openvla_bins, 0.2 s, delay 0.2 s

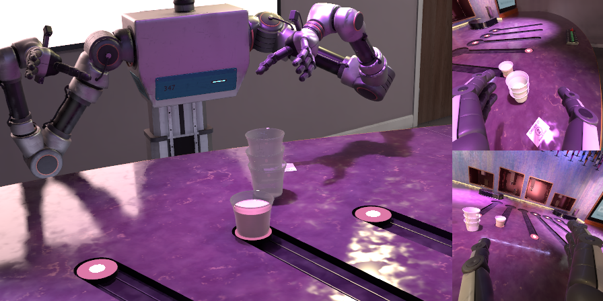R -424 -200 1761, 55 32 -78, -79 -10 -60, 126, tips 0 -75 145, 23 74 147, 0 74 147, -23 74 147. L 139 -206 1756, -55 65 -52, -72 -7 69, 108, tips 0 63 146, 23 -62 147, 0 -62 147, -23 -62 147. Camera 673, -5 -94 -33

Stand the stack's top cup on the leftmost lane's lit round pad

128 128 128 128 128 128 255 128 128 128 128 128 128 128 128 128 128 128 128 122 139 118 146 110 117 227 128 128 128 128 128 128 128 128 128 128 128 128
